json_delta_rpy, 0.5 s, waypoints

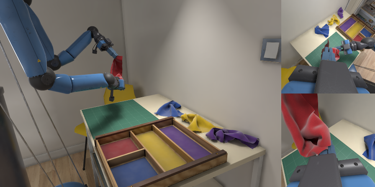R 538 87 961, 54 71 -45, 82 -57 7, 6. L 542 170 1154, 44 -58 -69, -80 -61 0, 2. Base. Camera 195 -1021 1286, 37 88 -31, 91 -41 -7

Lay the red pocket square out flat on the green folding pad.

{"right": {"position": {"x": 10.7, "y": -84.3, "z": 101.1}, "rotation": {"roll": -31.3, "pitch": 9.9, "yaw": 5.9}, "grip": 0.00}, "left": {"position": {"x": -25.5, "y": 40.3, "z": -114.9}, "rotation": {"roll": -9.9, "pitch": -7.5, "yaw": -4.4}, "grip": 0.03}, "base": {"forward": 0.0, "left": 0.1, "turn_left": 0.0}}
